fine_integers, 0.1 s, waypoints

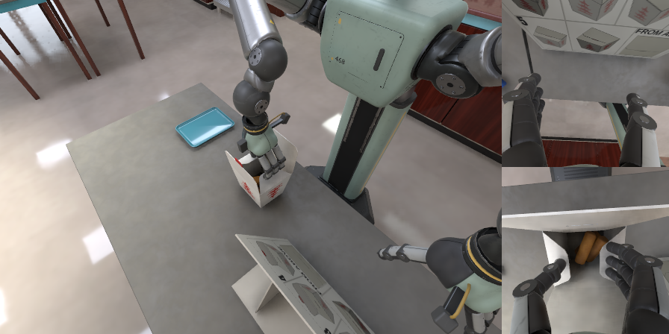R 499 10 976, -12 0 -99, 0 100 0, 62, tips 0 -40 145, 23 40 147, 0 40 146, -23 40 147. L 517 449 1069, 0 0 -100, 0 -100 0, 126, tips 0 76 145, 23 -74 147, 0 -74 147, -23 -74 147. Base. Camera 789 358 1531, -36 -50 -79, -78 62 -4
49880,1006,97606,-16,-30176,26,6199,0,-3988,14485,2303,3978,14671,0,3981,14649,-2303,3950,14671,51684,44903,106893,31397,4,-33,12610,0,7574,14486,2303,-7409,14653,0,-7409,14653,-2303,-7409,14652,0,0,0

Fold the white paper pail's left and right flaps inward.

49795,1041,96757,-75,-30193,42,6395,0,-3968,14495,2303,4052,14673,0,4063,14644,-2303,4037,14672,51693,44862,106903,31408,4,-22,12610,0,7574,14486,2303,-7409,14653,0,-7409,14653,-2303,-7410,14652,13,67,-5
